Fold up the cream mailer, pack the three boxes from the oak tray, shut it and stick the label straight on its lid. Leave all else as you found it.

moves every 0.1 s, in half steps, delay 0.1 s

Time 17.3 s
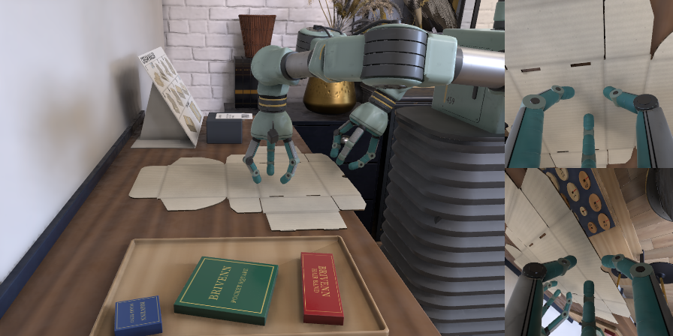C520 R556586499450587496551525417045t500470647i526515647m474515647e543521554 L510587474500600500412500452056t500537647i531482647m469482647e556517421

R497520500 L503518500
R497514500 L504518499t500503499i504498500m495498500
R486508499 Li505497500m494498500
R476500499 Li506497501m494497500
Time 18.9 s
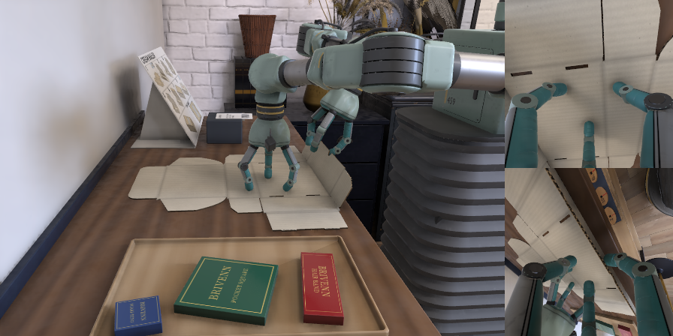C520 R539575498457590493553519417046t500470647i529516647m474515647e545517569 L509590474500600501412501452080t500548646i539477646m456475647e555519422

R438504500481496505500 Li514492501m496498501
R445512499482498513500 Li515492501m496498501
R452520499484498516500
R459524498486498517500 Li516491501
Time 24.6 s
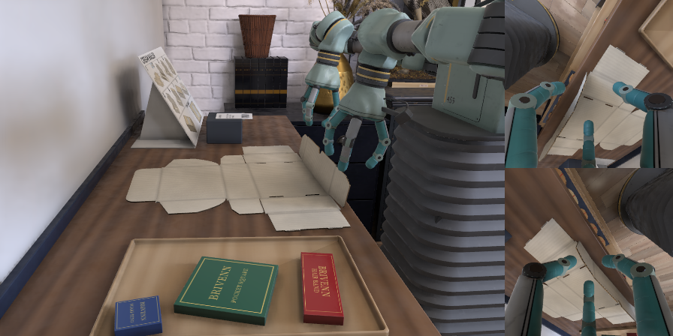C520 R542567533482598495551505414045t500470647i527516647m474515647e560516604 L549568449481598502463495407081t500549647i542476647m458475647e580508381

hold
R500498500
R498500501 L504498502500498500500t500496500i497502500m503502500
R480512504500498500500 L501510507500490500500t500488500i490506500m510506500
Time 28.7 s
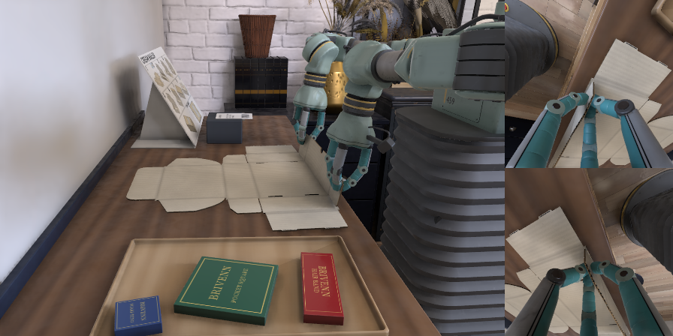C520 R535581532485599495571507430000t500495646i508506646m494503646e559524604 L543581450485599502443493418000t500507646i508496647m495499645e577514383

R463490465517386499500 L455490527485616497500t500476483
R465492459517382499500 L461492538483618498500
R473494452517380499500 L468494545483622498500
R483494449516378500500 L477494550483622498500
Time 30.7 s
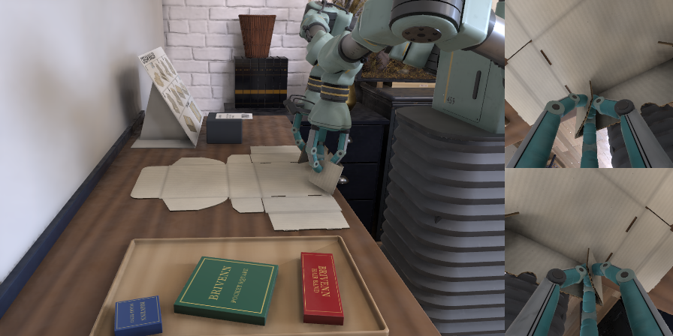C520 R535580508488599503492496600000t500497645i507508646m494504646e548503573 L539580473488599495491504600000t500506645i507494647m494499646e563497413

R462498529483612501500 L466498463517386502500
R465496539483626501500 L469496453520374502500
R475494545483618501500m529483474 L482494453517382502500m530515474
R485494541486600502500 L493496457514402501500
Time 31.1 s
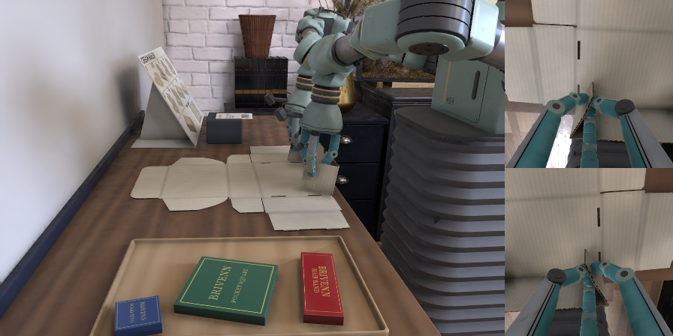C520 R529580513490599501556505583000t500496646i508506646m495504646e549507579 L533580467489599498431494572000t500507646i508496647m495499645e565501407

R495496528490562501500 L498496473508438501500
Ri470481474
R503498503500508500500
hold
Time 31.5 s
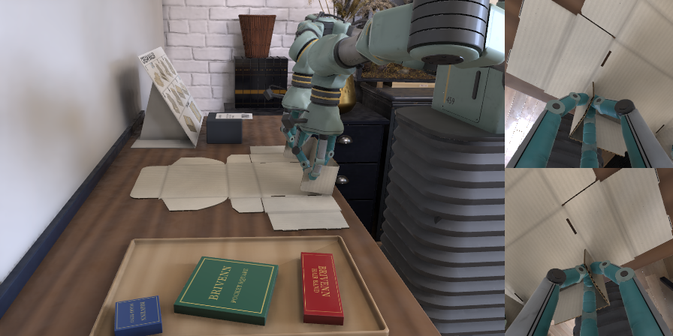C520 R527580518490599499581509557000t500496646i508506646m495504646e551511586 L532580462490599499410491543000t500507645i508496647m495499645e567504401

hold
R502498499t500519488i476485482m523486482 L503498500500498500500t500482488i474516480m523512481
R502498499500502500500t500507496i491494495m508495495 L503498500501496502500t500494497i490506495m509505495
R502498499500504500500t500499500i501500500m499500500 L503498500501494502500t500501500i501500500m499500500
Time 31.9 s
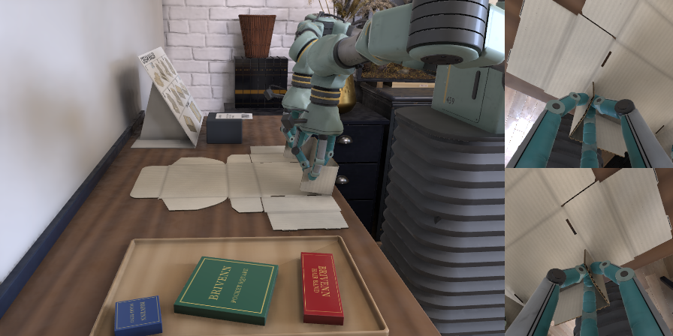C520 R527580518489599499582509557000t500496646i508507646m495504646e550511586 L532580462490599499410491543000t500508646i508496647m495499645e567504401

R503494500499506498500t500498500i501501500m498501500 L503494500501494502500t500502500i501499500m498499500
R506474501t500497499i502501499m498502499 L504474499t500502499i502498499m497498499
R507450502t500497499i502502499m497502499 L507450499t500503499i502498499m497497499
R508432504t500487500i510506499m490505500 L509432498t500512500i510493498m489492500
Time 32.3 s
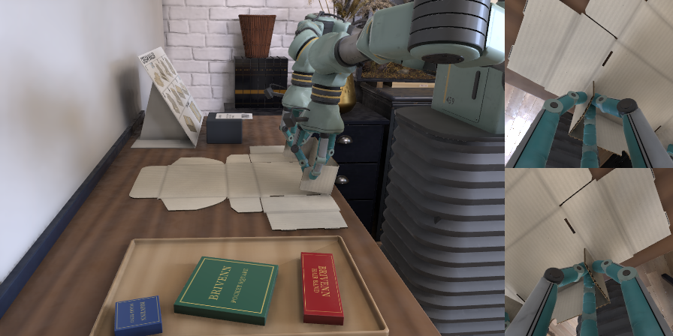C520 R528578518490600499583509555005t500492646i512508647m492506646e551510586 L532578462489599499409490540005t500511646i511494648m492498645e567503400

R509432505500506500500t500478501i518510500m483509501 L510432497502494499500t500521500i517489498m483488501
R498452510496538495500i516508500m484508501 L499454490505462493500t500517501i514491500m484490502
R487476516491574486500i508503500 L489478483511426485500i509495500m489493501
R477494519487600482500i501500500 L481496477514400483500i503499501e500520487
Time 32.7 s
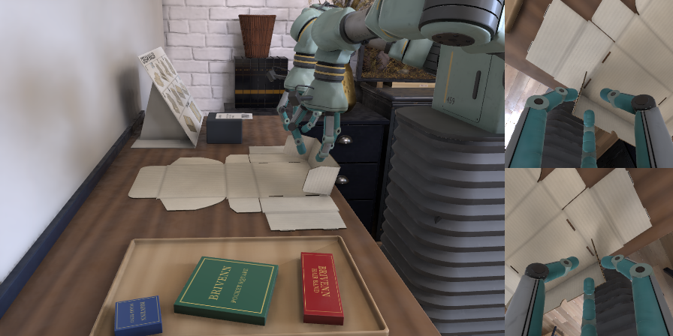C520 R528567519491600499590508544041t500472647i527516646m477513647e553504587 L533567461491600500404491528040t500529646i525485646m477487646e570497399

R475502523486608480500 L478500474516392482500
R477500522486608480500 L481498474516392482500
R480498522487608482500 L484498474517392483500
R481498521487608482500 L484498474516392484500
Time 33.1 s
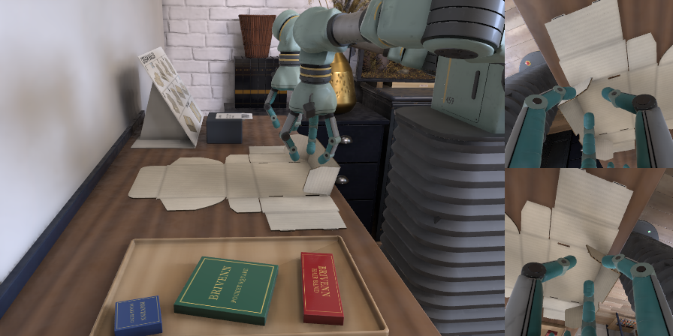C520 R523568523502600492598497478044t500470647i526516646m474515647e553509590 L529568457500600508408503462045t500531647i527485647m474485646e570501396

R480500522487608482500 L484498474514392483500
R478500524486608480500 L481500474516392482500
R478500524486608480500 L481500474517392483500
R481498524486608480500 L484500474517392483500
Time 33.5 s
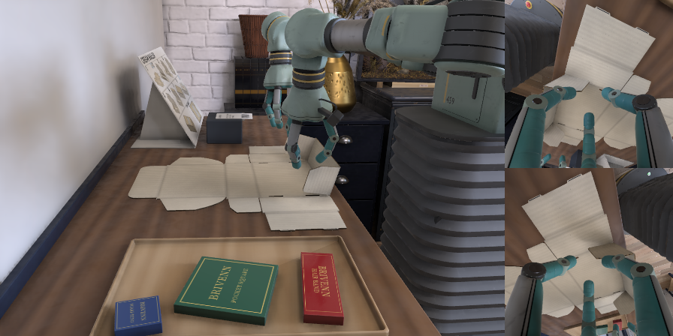C520 R519568526505598482561482423044t500470647i526515646m474515647e554515595 L526568452502598519453518414045t500531647i527485647m474485646e572507390

R477502522487602482500 L481500474517398483500
R460516521483570486500 L463516474518430487500
R439534517478534492500 L441534473522466495500
R423548514473508496500 L426548473524492501500
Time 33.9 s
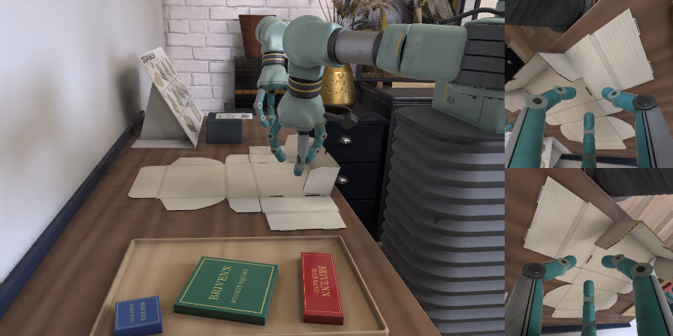C520 R513569530503595470510470405044t500470647i526515646m474515647e557522601 L521569448498595530507530405045t500531647i527485647m474485646e576513385

R419552515475500498500 L421552474525500502500
R419550515473500499500 L421550474527500504500
R426546515476500499500 L428546477525500502500
R451530510483500501500 L455532483518500503500
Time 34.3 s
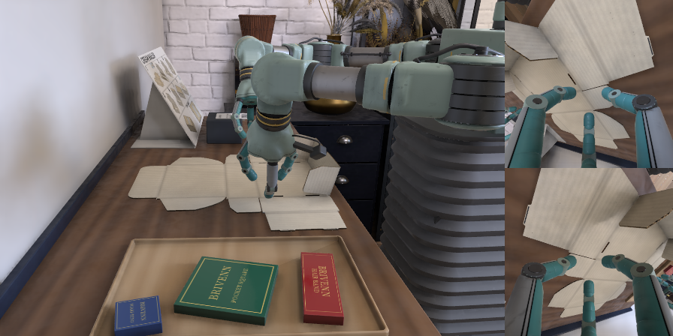C520 R498579532505589455507455411044t500470647i526515646m474515647e555531598 L506579443496589545508545411045t500531647i527485647m474485646e573523386

L481514493
R498500501 L499500498
hold
hold
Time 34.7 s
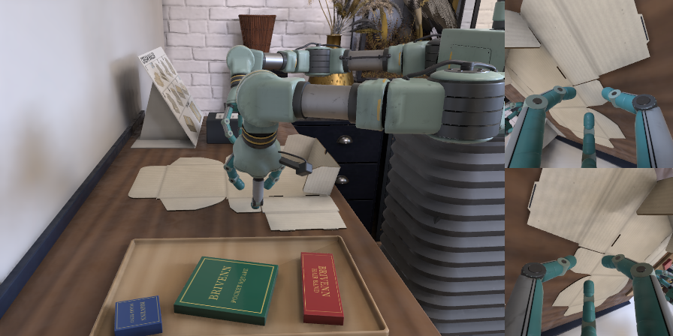C520 R493582533505587450508450414044t500470647i526515646m474515647e554534595 L501582442496586550507550414045t500531647i527485647m474485646e571528389

R499516490 L496516508
R496532480 L493532514
R498534476 L494534518
R499520480 L498518517
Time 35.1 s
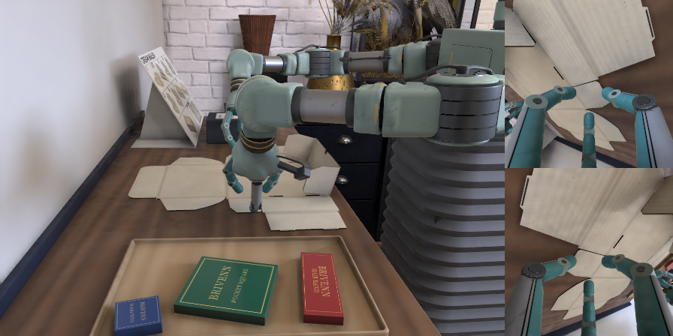C520 R493586530505587450508450414044t500470647i526515646m474515647e553536594 L500586443496586550507550414045t500531647i527485647m474485646e570529390

R503504485497502500500 L500504516503500500500
R507498489492500499500 L503498510508500501500
R506492495486500499500 L504492505514500501500
R504484499480500498500 L504484502520500502500t500498500
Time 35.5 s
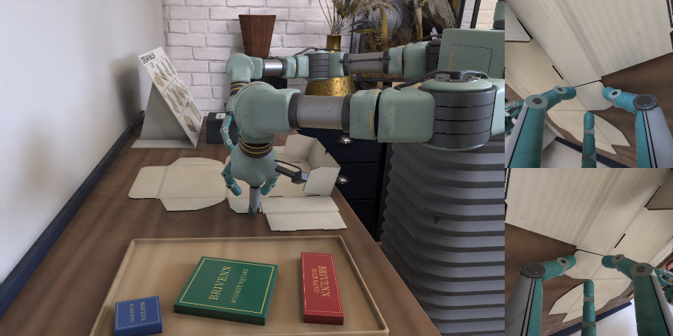C520 R493587528504585448507448415045t500469647i526515646m474515647e553538592 L500587445495585552507552415045t500532647i527485647m474485646e569531391

R503474500475500498500 L503474500524500501500
R502464499472500497500 L503462500527500501500
R503454495473500499500t500504499 L504454507527500501500t500495499
R506450485476500499500t500505499 L506452516525500502500
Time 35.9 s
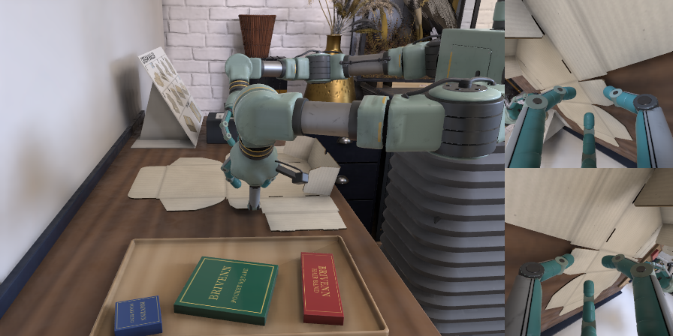C520 R493582528506577437506437423047t500466648i526515646m474515647e554540595 L500582445494577563506564423047t500534647i527485647m474485646e571533389

R507450474480500498500t500507498 L503452529520500502500t500494499
R508454460486498499500t500508498 L503454541514502501500t500493498
R508460447t500508498 L501460554t500493498
R509468435t500506499 L501470564t500495499
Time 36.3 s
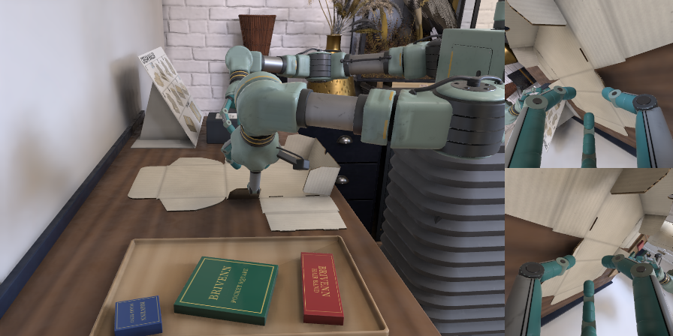C520 R493573525505571430506430429044t500471645i526515646m474515647e554539596 L499573449493571570505571430043t500529646i527485647m474485646e572533388

R509480433 L500482565502500499500
R509490433500500500500t500496502 L501490567499500498500t500503502
R509504435506500501500t500494503 L500504568494500499500t500506503
R509518435508500501500t500492504 L500516568492500499500t500508503
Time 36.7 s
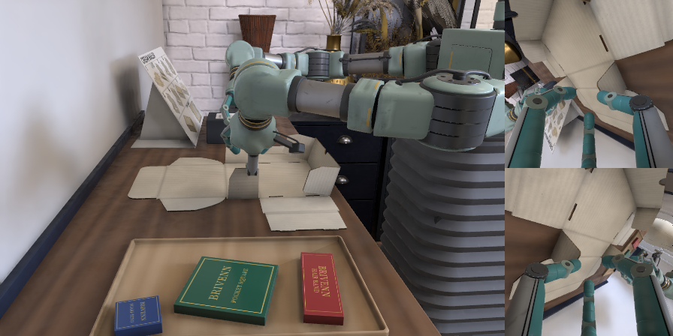C520 R494570513506571429506429430039t500478644i526515646m474515647e552538591 L499570460494571571506571430039t500522644i527485647m474485646e569531392

R508528438511500501500t500490504 L500528565489500499500t500509503
R508536441511500501500t500487504 L501536557489500499500t500512504
R507544450510500499500t500485504 L500544550490500498500t500514504
R505542456507500499500t500489502 L500540544493500498500
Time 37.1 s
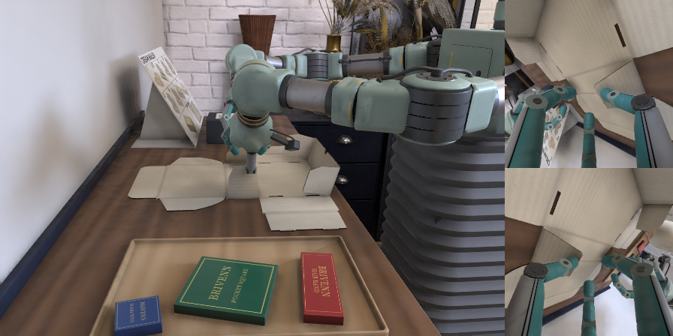C520 R495575503506575434507434425044t500470647i526515646m474515647e549538584 L498575471494575566506566425045t500531647i527485647m474485646e565531399

R506538466 L501538536
R506532476t500497501 L503532526t500501500
R506522485t500500501 L503520516t500499500
Rt500502500 Lt500498500
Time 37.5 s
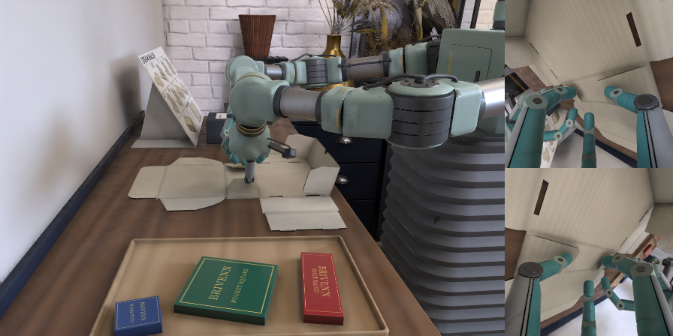C520 R496582497506577436507436424049t500463648i526515646m474515647e548541579 L497582477495577564506564424047t500535648i527485647m474485646e562534404

Rt500502499 L501500502t500498500
Rt500502499 Lt500498499
Rt500502499 Lt500498499
Rt500502500 Lt500498499
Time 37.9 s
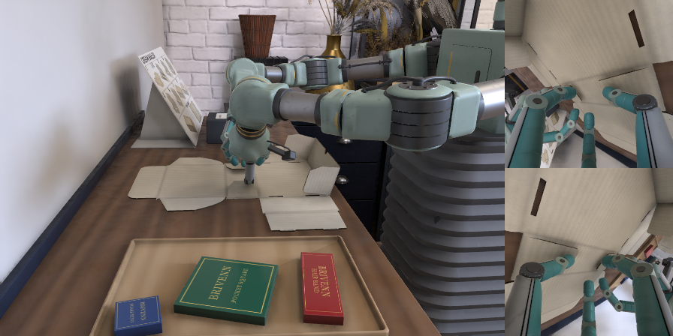C520 R496583496506577436506436423046t500467647i526515646m474515647e548542578 L497583477495577564506564424046t500532647i527485647m474485646e562535404

Rt500502500 Lt500498500
Rt500502500
hold
hold
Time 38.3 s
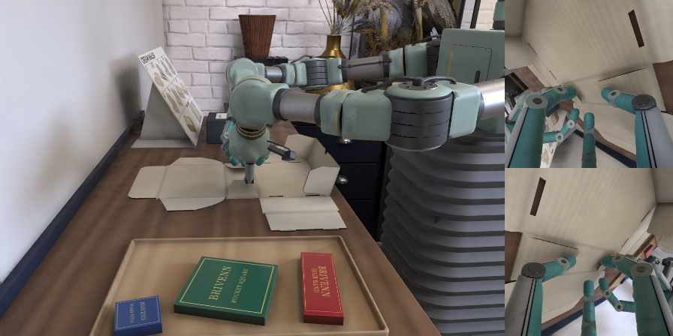C520 R496583496506577436506436424045t500470647i526515646m474515647e548542578 L497583477495577564506564424044t500530647i527485647m474485646e562535404

hold
hold
R504496502t500500499
Lt500501500
hold
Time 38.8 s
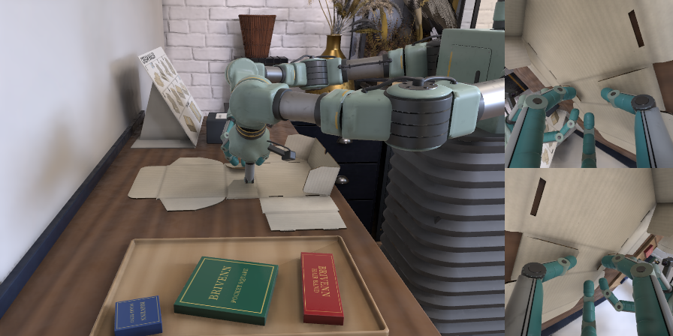C520 R496583496506577436506436424044t500470646i526515646m474515647e548542578 L497583477495577564506564424044t500529647i527485647m474485646e562535404

hold
R501470517504500502500 L504470483496500501500t500501500
R500446537508500501500t500499501 L506446464492500499500
R498436559514500501500 L507434440484500500500t500501500
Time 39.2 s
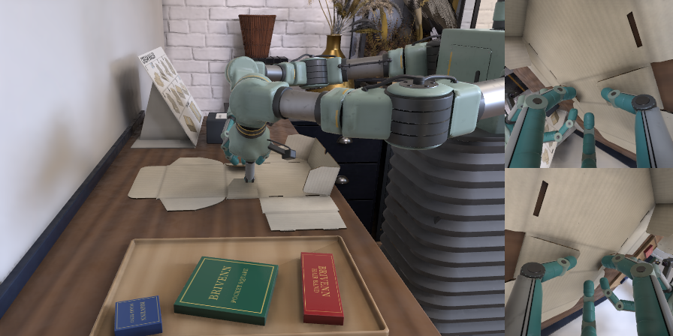C520 R495580498506578437507437423044t500470646i526515646m474515647e548542579 L497580476495577563506563423044t500530647i527485647m474485646e562535404

R501446570523500502500 L509450430479500500500
R509450570545500504500 L503472422459500498500
R519450557565494506500 L497490424442500496500
R539462512570472512500 L490508451438502492500
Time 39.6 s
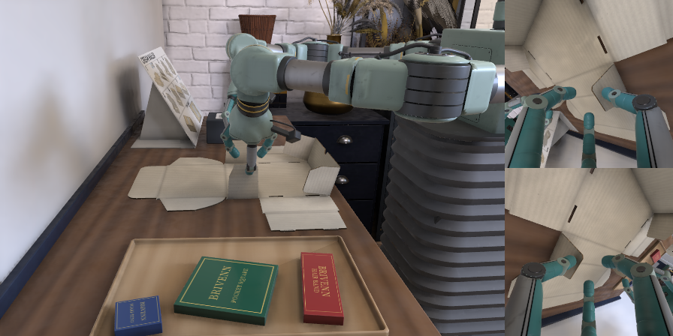C520 R496571510504588453508452412045t500470647i526515646m474515647e548530583 L498573462496587549507549413045t500531647i527485647m474485646e564524400

R554482465561444517500 L488522479447502490500
R566500432554424518500 L485532504454502486500
R566508424547422516500 L485532510460502486500
R561524426533446511500 L492518509472502492500
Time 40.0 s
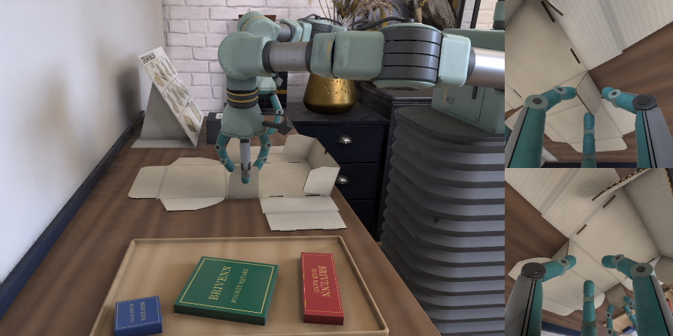C520 R505569506503599490542489410045t500470647i526515646m474515647e546514571 L495578457503598518508518402045t500531647i527485647m474485646e558515413

R550542429
R542558431
R536558434
R525540455
